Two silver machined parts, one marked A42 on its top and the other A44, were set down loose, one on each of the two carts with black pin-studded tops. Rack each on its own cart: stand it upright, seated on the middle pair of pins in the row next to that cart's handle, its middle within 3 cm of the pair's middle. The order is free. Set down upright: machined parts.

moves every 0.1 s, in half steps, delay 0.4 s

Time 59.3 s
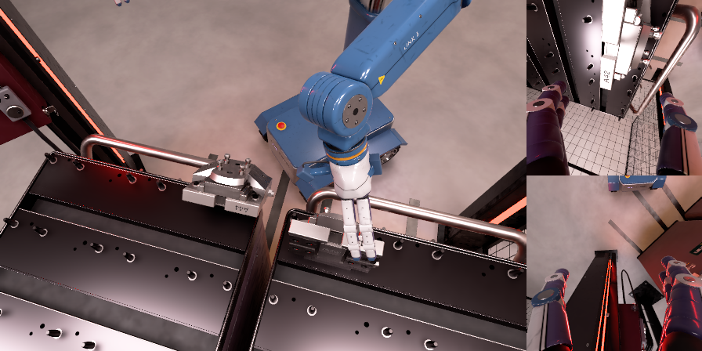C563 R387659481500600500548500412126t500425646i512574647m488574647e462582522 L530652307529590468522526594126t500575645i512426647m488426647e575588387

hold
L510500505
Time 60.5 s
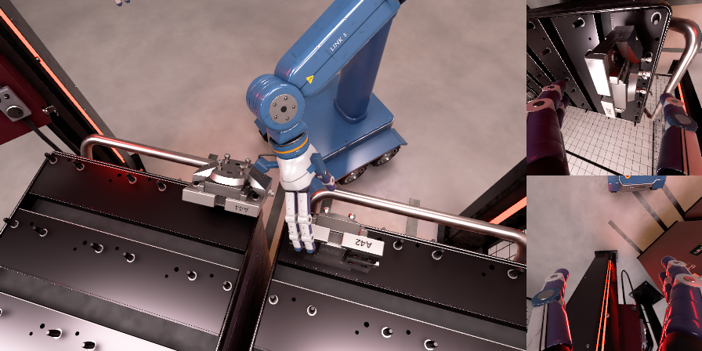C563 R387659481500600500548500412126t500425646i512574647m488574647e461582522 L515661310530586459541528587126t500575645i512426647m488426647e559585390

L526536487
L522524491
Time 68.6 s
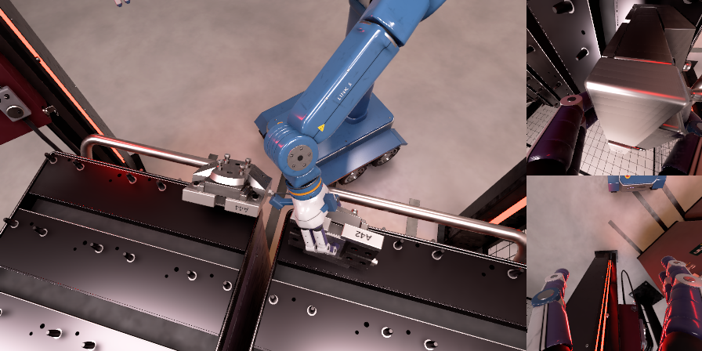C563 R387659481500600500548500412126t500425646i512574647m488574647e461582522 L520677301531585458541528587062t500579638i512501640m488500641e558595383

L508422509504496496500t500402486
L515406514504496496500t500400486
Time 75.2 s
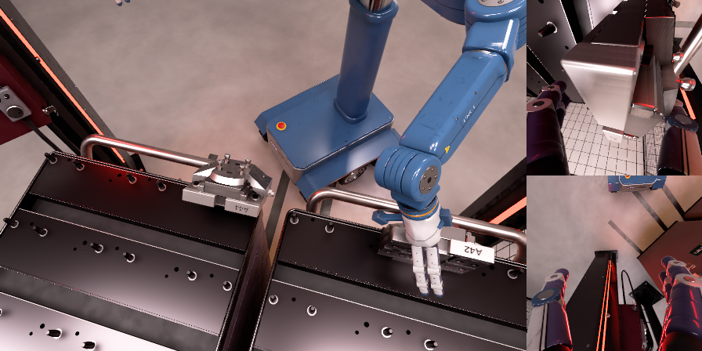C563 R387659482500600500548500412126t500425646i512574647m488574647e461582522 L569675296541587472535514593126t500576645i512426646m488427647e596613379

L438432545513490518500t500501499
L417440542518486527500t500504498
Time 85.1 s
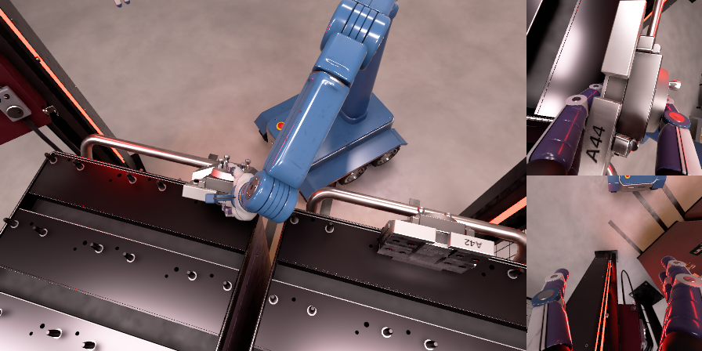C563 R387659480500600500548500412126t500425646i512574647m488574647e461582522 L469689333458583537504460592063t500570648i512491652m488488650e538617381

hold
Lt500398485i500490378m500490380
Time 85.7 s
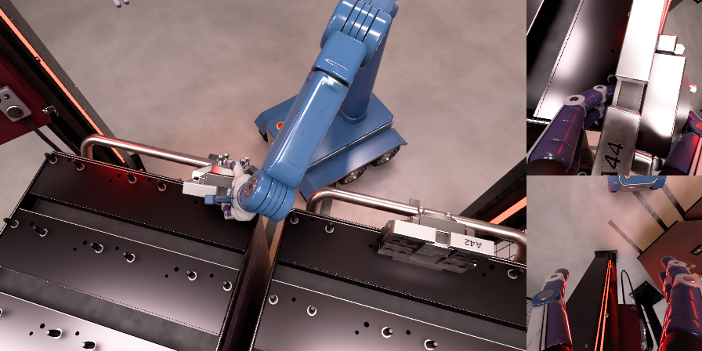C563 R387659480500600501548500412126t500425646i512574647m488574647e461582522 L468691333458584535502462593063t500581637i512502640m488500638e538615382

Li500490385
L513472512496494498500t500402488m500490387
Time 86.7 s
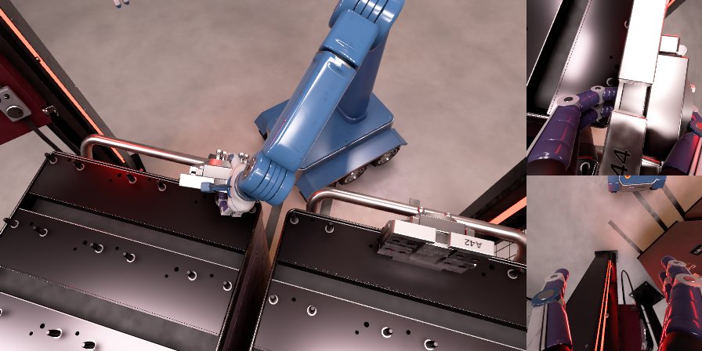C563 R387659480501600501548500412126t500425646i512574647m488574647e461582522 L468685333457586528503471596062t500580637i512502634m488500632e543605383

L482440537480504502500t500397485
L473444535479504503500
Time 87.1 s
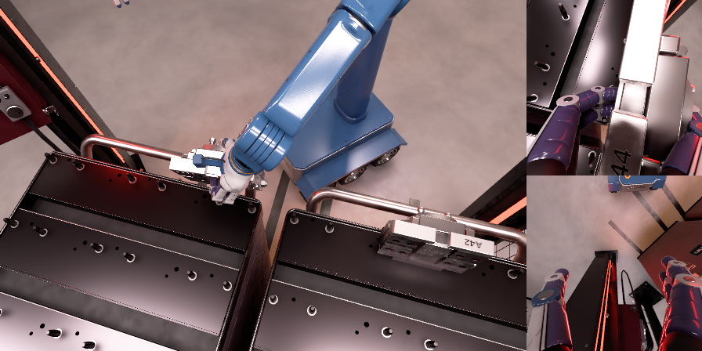C563 R387659480500600501548500412126t500425646i512574647m488574647e461582522 L465671334454588511504489599062t500580637i512502633m488500631e549592387

L434462516487500504500t500396483
L427474514491500502500t500397485
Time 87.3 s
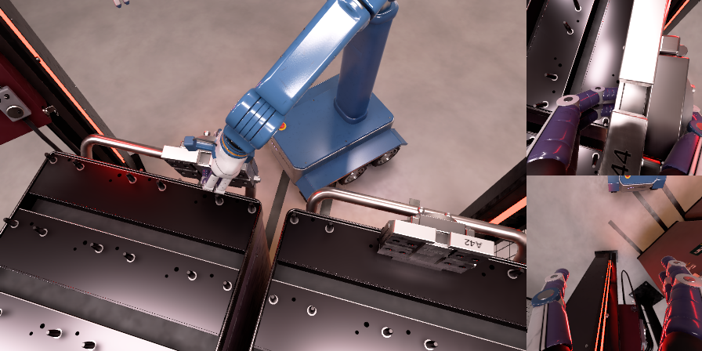C563 R387659480501600501548500412126t500425646i512574647m488574647e461582522 L462668336453588505506497600062t500580637i512502633m488500631e550587390

L427482514493502504500t500397484
L427480514493502504500t500396484
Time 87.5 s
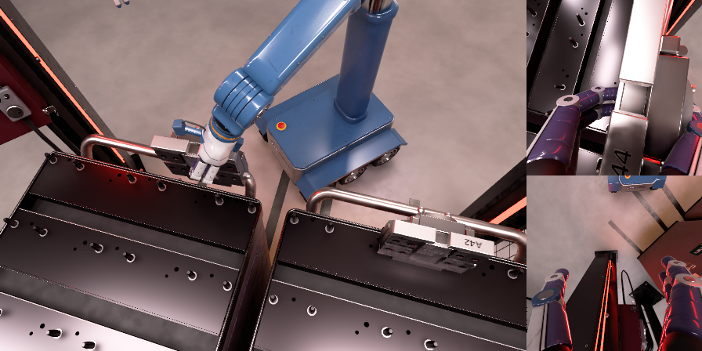C563 R387659480500600501548500412126t500425646i512574647m488574647e461582522 L455664339451587495508511599062t500580636i512502633m488500631e548583394

L431484519494502503500t500396483
L443496529t500396482
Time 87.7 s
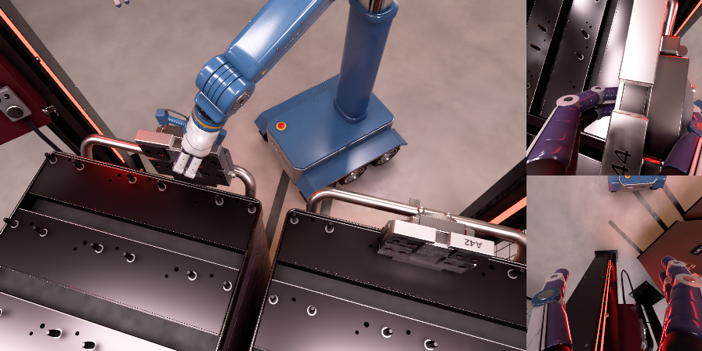C563 R387659481500600500548500412126t500425646i512574647m488574647e462582522 L447662340450586488508518598062t500580636i512502633m488500631e540582398

L460514539503502497500t500395481
L477520537507502496500
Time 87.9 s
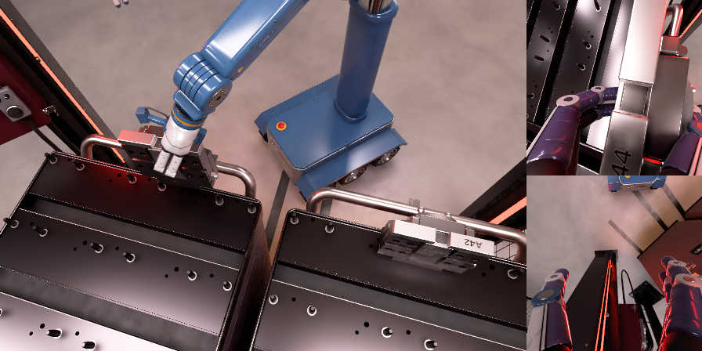C563 R386659480500600500548500412126t500425646i512574647m488574647e462582522 L437663341450585485509523597062t500580636i512502633m488500631e532585401

L492522536510502493500t500395480
L514520536t500395479
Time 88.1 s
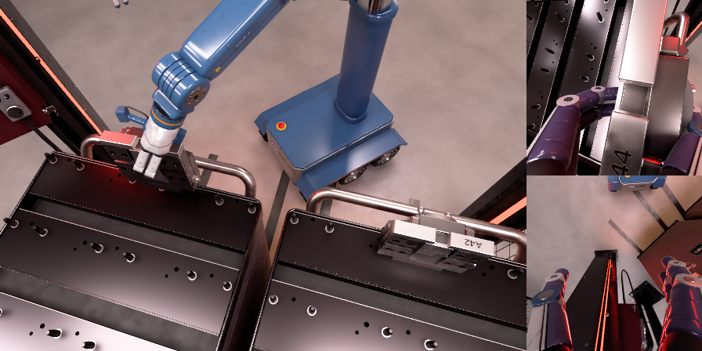C563 R386659480500600500548500412126t500425646i512574647m488574647e462582522 L427663340448584481509528596062t500580636i512502633m488500631e524589403

L532520539
hold
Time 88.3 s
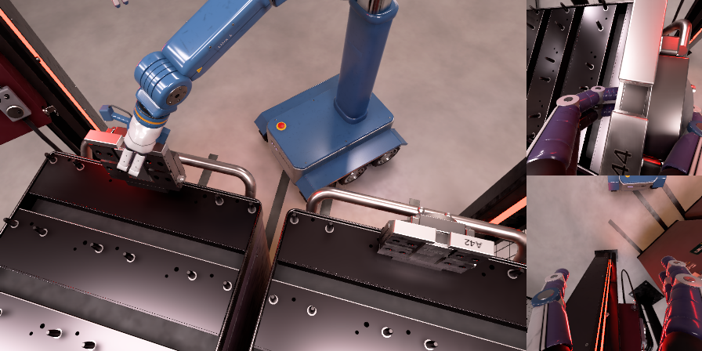C563 R386659480500600500548500412126t500425646i512574647m488574647e462582522 L419665342448583479510530595062t500580636i512502633m488500631e518595405

hold
hold
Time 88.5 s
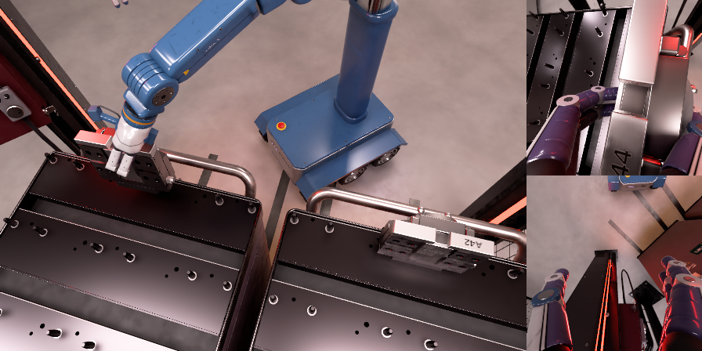C563 R386659480500600500548500412126t500425646i512574647m488574647e462582522 L414666342448583479510530595062t500580636i512502633m488500631e514601406

hold
hold
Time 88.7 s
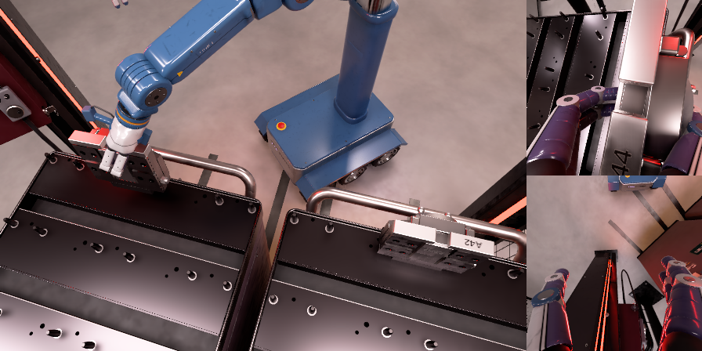C563 R386659480500600500548500412126t500425646i512574647m488574647e462582522 L412666342447582479510531595062t500580636i512502633m488500631e513602406

L547528541
L550530544516502491500
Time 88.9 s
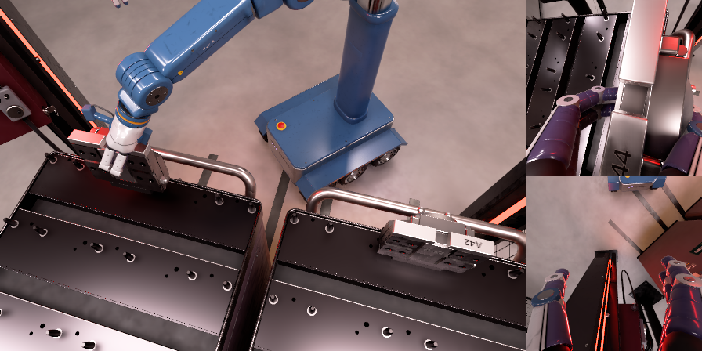C563 R386659480500600500548500412126t500425646i512574647m488574647e462582522 L412665342447582478510531594062t500580636i512502633m488500631e513602406

L549532545517504492500
L547534544519504491500
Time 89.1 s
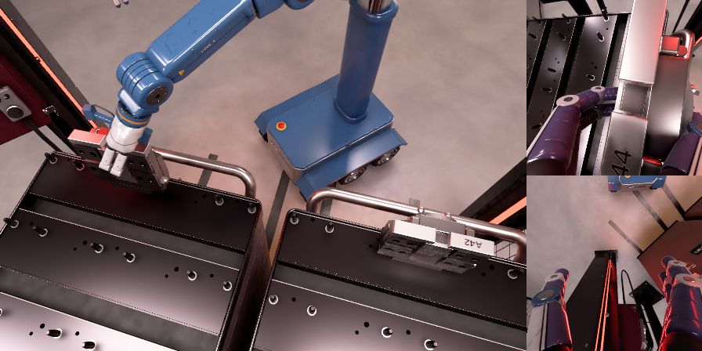C563 R386659480500600500548500412126t500425646i512574647m488574647e462582522 L412665342446582478510531594062t500580636i512502633m488500631e513602406

L547538544
L546540542516502491500
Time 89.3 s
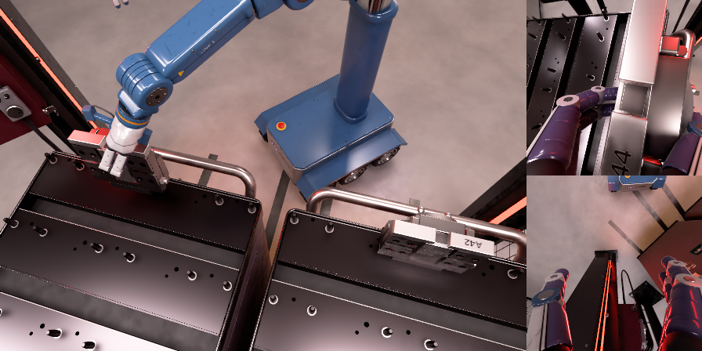C563 R386659480500600500548500412126t500425646i512574647m488574647e461582522 L412665342447582478510531594062t500580636i512502633m488500631e513602406

L546538542
L545534541
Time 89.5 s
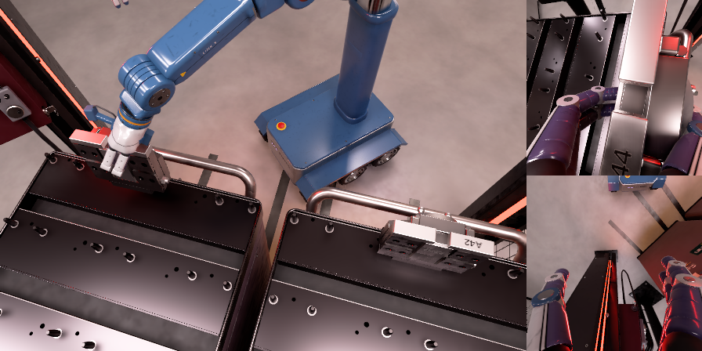C563 R386659480500600500548500412126t500425646i512574647m488574647e461582522 L412666342445581480511530595062t500580636i512502633m488500631e513602406

L547534541
L547536541
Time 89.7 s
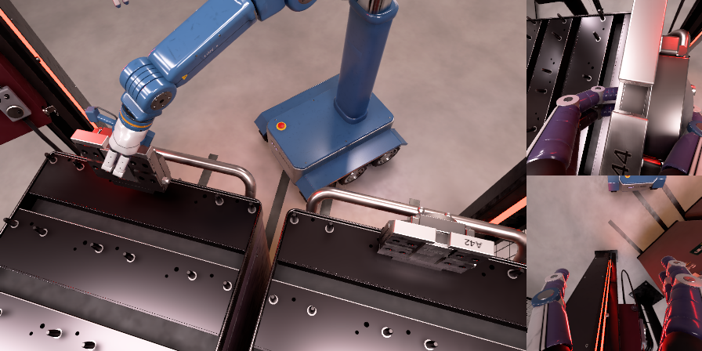C563 R386659480500600500548500412126t500425646i512574647m488574647e462582522 L412666343445582482511529595062t500580636i512502633m488500631e513602405

L546536539
L545536541
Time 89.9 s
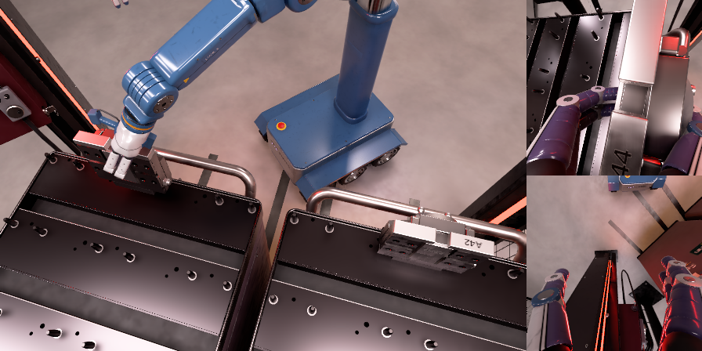C563 R386659480500600500548500412126t500425646i512574647m488574647e462582522 L412668343445582482512529595062t500580636i512502633m488500631e513603405

L545536541
L545534541
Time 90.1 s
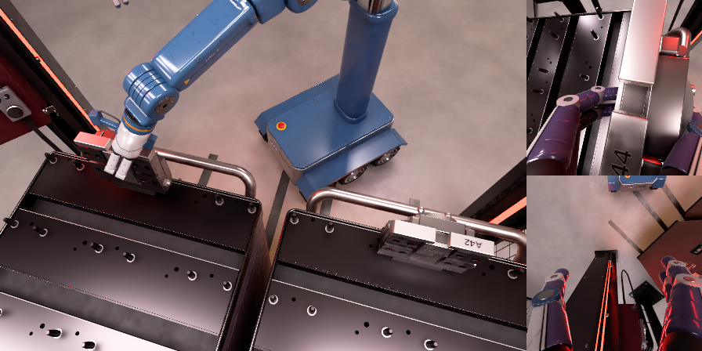C563 R386659480500600500548500412126t500425646i512574647m488574647e462582522 L412669343445582482512529595062t500580636i512502633m488500631e513603405

L543532539
L545534541
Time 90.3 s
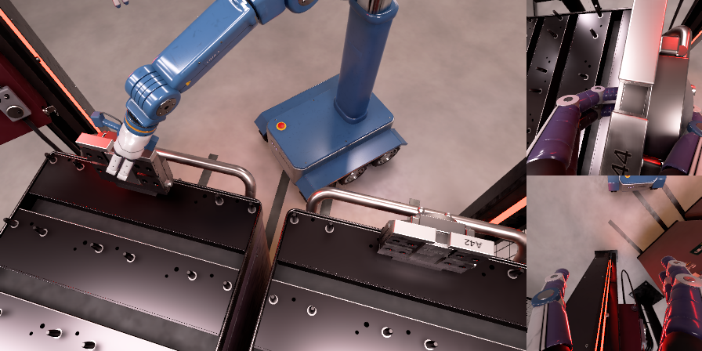C563 R386659480500600500548500412126t500425646i512574647m488574647e462582522 L412671343445582482512529595062t500580636i512502633m488500631e513603405

L545532541
L543532539
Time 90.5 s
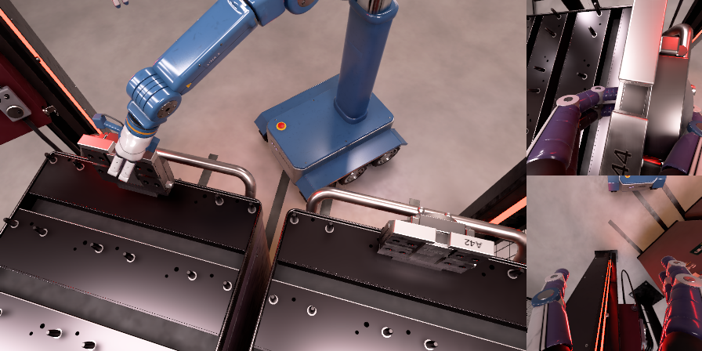C563 R386659480500600500548500412126t500425646i512574647m488574647e462582522 L413672343445582482512528595062t500580636i512502633m488500631e513604405

L545530538
L545532538
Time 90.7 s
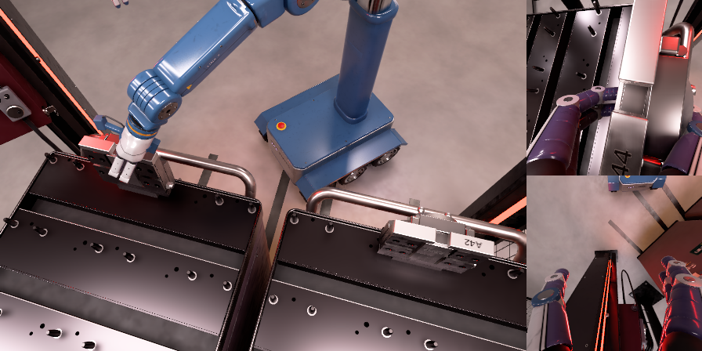C563 R386659480500600500548500412126t500425646i512574647m488574647e462582522 L412673343445582482512528595062t500580636i512502633m488500631e513604405

L545532538
L543530539
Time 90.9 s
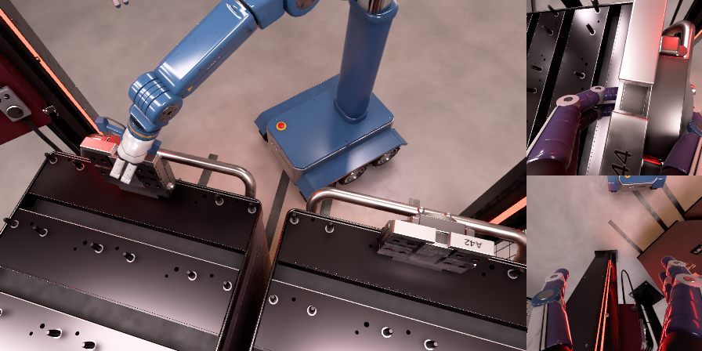C563 R386659480500600500548500412126t500425646i512574647m488574647e462582522 L413675343445582483512528595062t500580636i512502633m488500631e513605405

L545532541
L546536539t500395479
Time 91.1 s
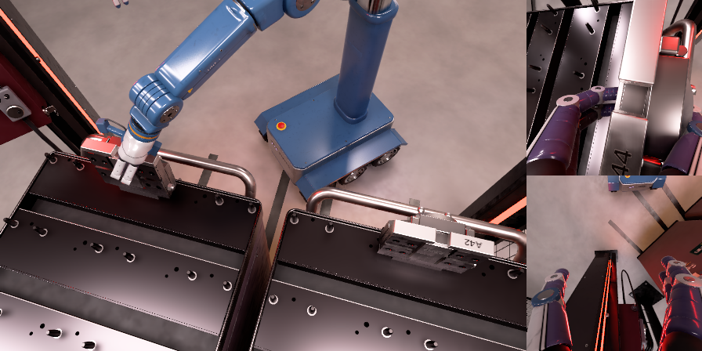C563 R386659480500600500548500412126t500425646i512574647m488574647e462582522 L412676343445582483512528595062t500580636i512502633m488500631e513605404

L545540538
hold
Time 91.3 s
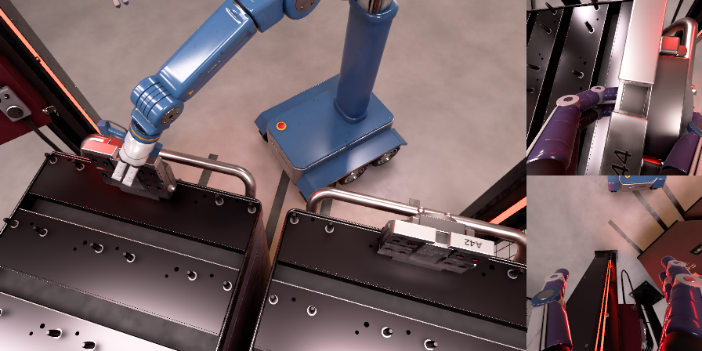C563 R386659480500600500548500412126t500425646i512574647m488574647e462582522 L412677343445582482512528595062t500580636i512502633m488500631e512606404

L542540535t500395479
R511496506 L530526524503500495500
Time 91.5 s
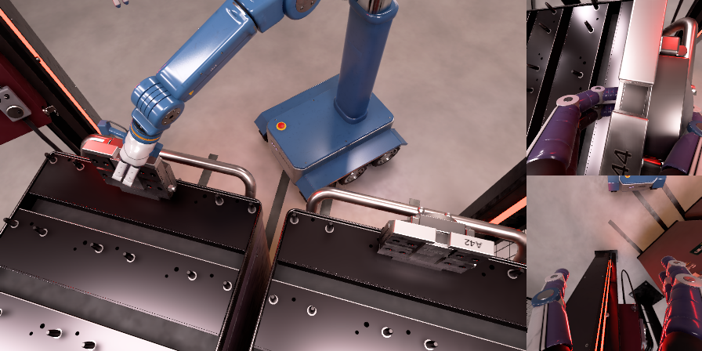C563 R386659480500600500548500412126t500425646i512574647m488574647e461582522 L412677343445582482512528595062t500580636i512502633m488500631e512606404

Lt500396479
Lt500397479
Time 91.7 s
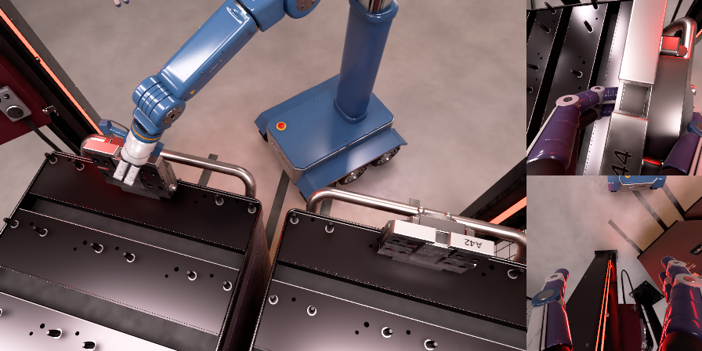C563 R387659481500600500548500412126t500425646i512574647m488574647e461582522 L413677344445582483512528595062t500580636i512502633m488500631e512606404

Lt500397478
L531524520t500395477
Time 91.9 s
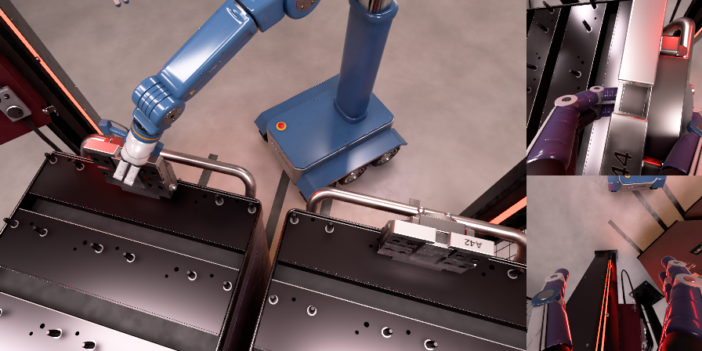C563 R386659481500600500548500412126t500425646i512574647m488574647e461582522 L413678344445582484512527595062t500579636i512500632m488499630e512606404

Lt500395476
Lt500427505i500517395m500518395
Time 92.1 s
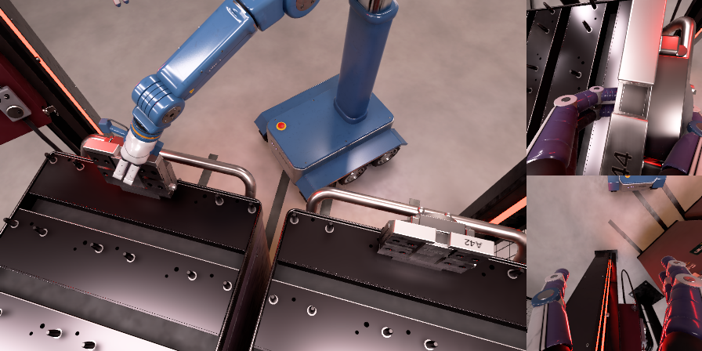C563 R387659481500600500548500412126t500425646i512574647m488574647e461582522 L413678344445582482512529595062t500579636i512501632m488499630e512607404

Lt500448512i500537420m500538419
Lt500486508i500538466m500541464
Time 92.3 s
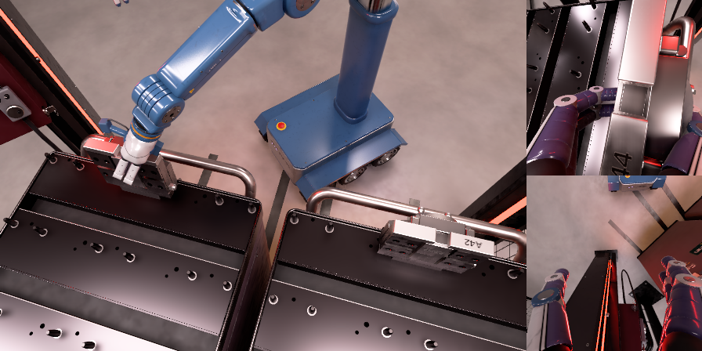C563 R387659481500600500548500412126t500425646i512574647m488574647e461582522 L413678344445582483512528595062t500579636i512500632m488498630e512607404

Lt500510499i500504508m500510507
Lt500519491i500445518m500452520
Lt500514492i500397493m500404498
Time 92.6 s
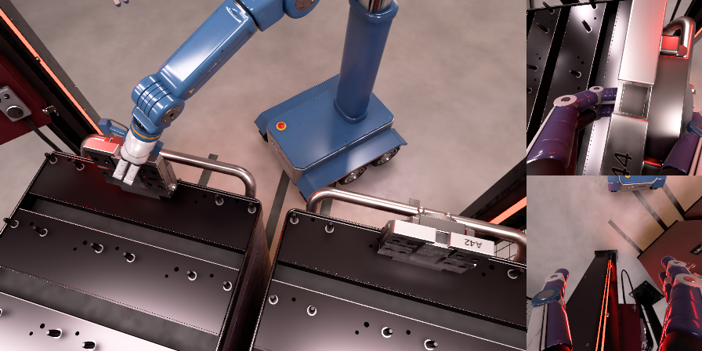C563 R386659481500600500548500412126t500425646i512574647m488574647e461582522 L413678344445582483512528595063t500580636i512501631m488499630e512607404

Lt500511492i500403485m500406488
Li500442478m500442481
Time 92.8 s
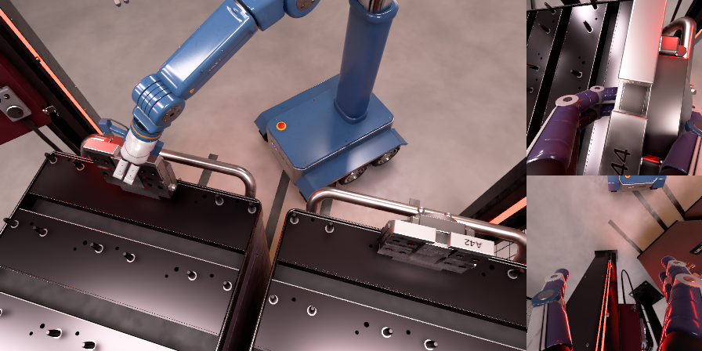C563 R387659481500600500548500412126t500425646i512574647m488574647e461582522 L413677344445582482512529595064t500581636i512501633m488499632e512606404

Li500480487m500477487
L530540521507500493500i500493494m500489492
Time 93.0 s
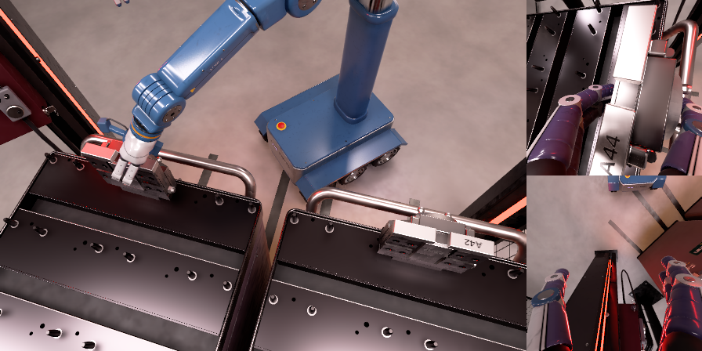C563 R387658481500600500548500412126t500425646i512574647m488574647e461582522 L413675343444581481511530595097t500595632i512478650m488481649e512606404

Li500497497
L533518522
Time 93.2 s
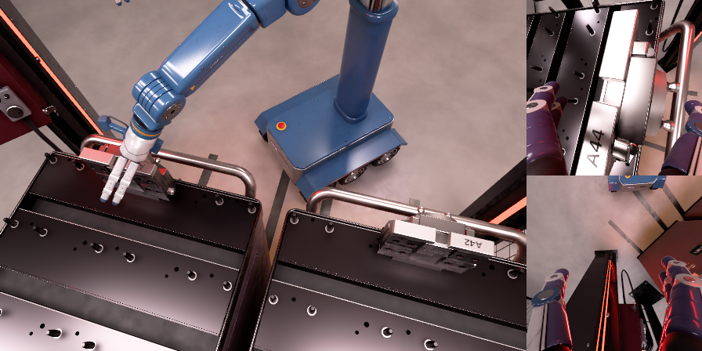C563 R387659482500600500548500412126t500425646i512574647m488574647e461582522 L413676344444581482511529595126t500601627i512409638m488415640e512606404

L540498518503500495500
L550476514503500497500
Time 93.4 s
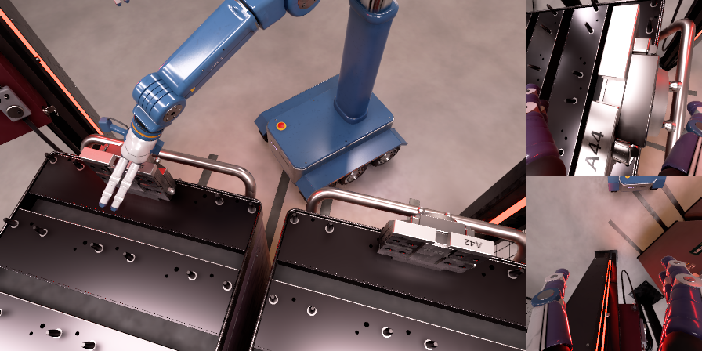C563 R387659481500600500548500412126t500425646i512574647m488574647e461582522 L413676344445581482512529595126t500602626i512400631m488404634e512606404

L559460512501500499500
L563444513501500499500
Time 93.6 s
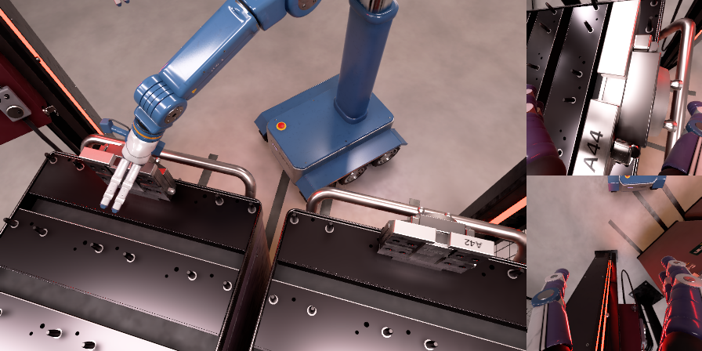C563 R387659481500600500548500412126t500425646i512574647m488574647e461582522 L413677344444581482511528595126t500602626i512398629m488399630e512606404

L566438519
L564440521
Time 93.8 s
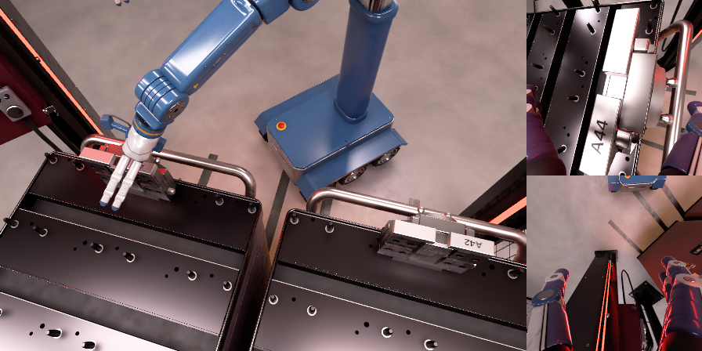C563 R387659481500600500548500412126t500425646i512574647m488574647e461582522 L415673344444581482511529595126t500602626i512398629m488398629e514603404

L557442519
L543450512
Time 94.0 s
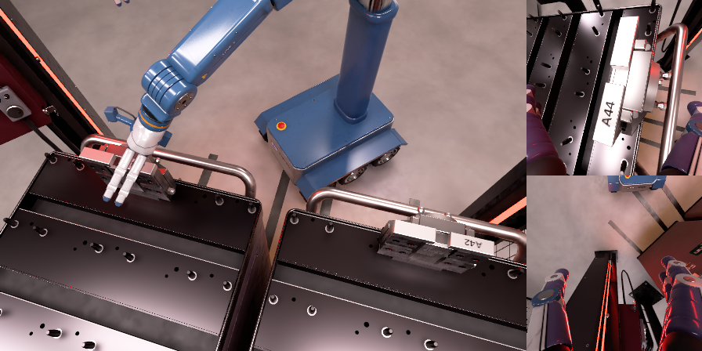C563 R387659481500600500548500412126t500425646i512574647m488574647e461582522 L419668344443580481511530595126t500602626i512398629m488398629e519596404

L531460507
L520476504
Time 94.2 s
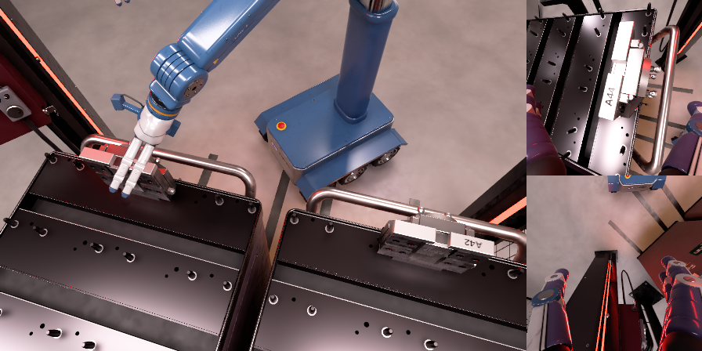C563 R387659481500600500548500412126t500425646i512574647m488574647e461582522 L427659345443580482511529595126t500602626i512398628m488398629e525588405

hold
hold
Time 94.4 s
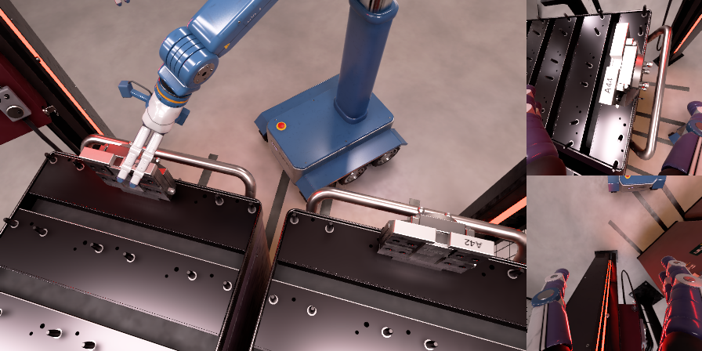C563 R387659481500600500548500412126t500425646i512574647m488574647e461582522 L432654347444581482511529595126t500602626i512398628m488398629e531582406

hold
hold
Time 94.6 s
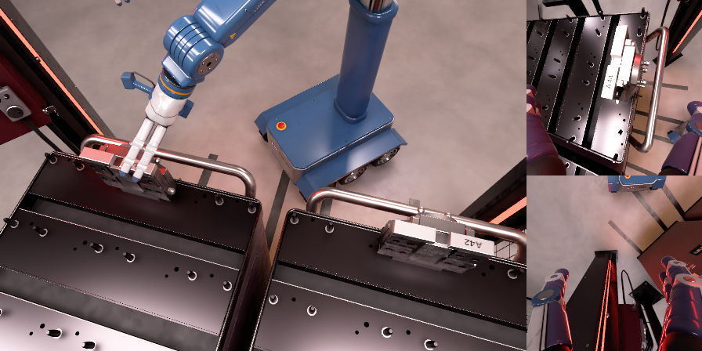C563 R387659481500600500548500412126t500425646i512574647m488574647e461582522 L434651348444581482511529595126t500602626i512398628m488398629e534578406

hold
hold
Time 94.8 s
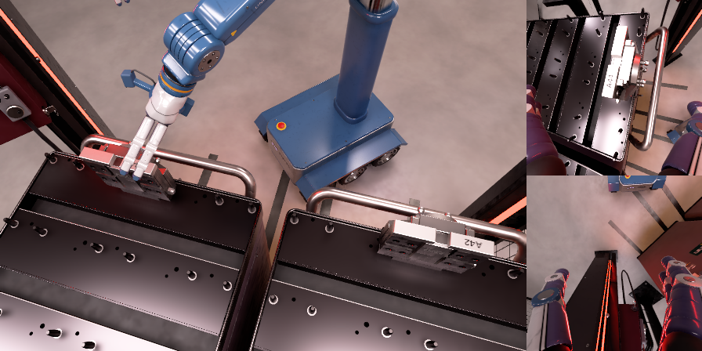C563 R387659481500600500548500412126t500425646i512574647m488574647e461582522 L434650348444581482511529595126t500602626i512398628m488398629e535578406

hold
hold
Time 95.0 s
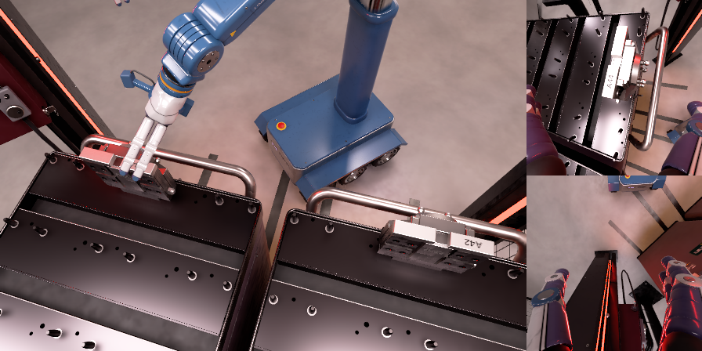C563 R387659481500600500548500412126t500425646i512574647m488574647e461582522 L434650348444581482511528595126t500602626i512398628m488398629e535578406

L507498502
hold
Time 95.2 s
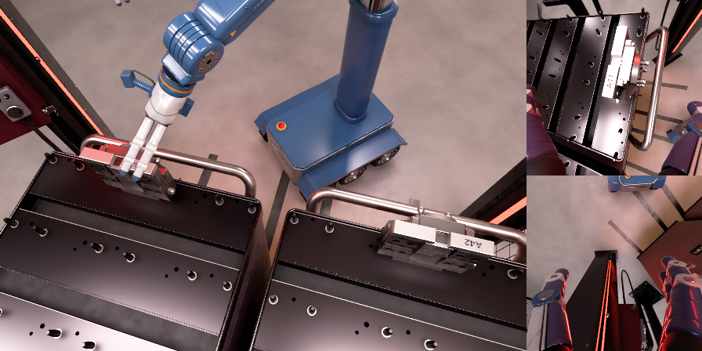C563 R387659481500600500548500412126t500425646i512574647m488574647e461582522 L434650348444581482511528595126t500602626i512398628m488398629e535578406

hold
hold
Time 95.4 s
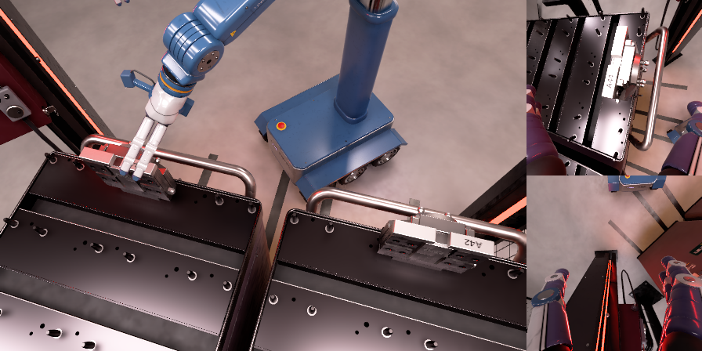C563 R387659481500600500548500412126t500425646i512574647m488574647e461582522 L434650348444581482511528595126t500602626i512398628m488398629e535578406

hold
hold
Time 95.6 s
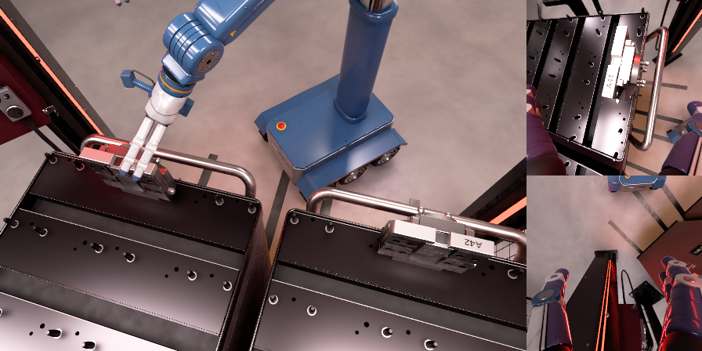C563 R387659481500600500548500412126t500425646i512574647m488574647e461582522 L434650348444581482511528595126t500602626i512398628m488398629e535578406

done
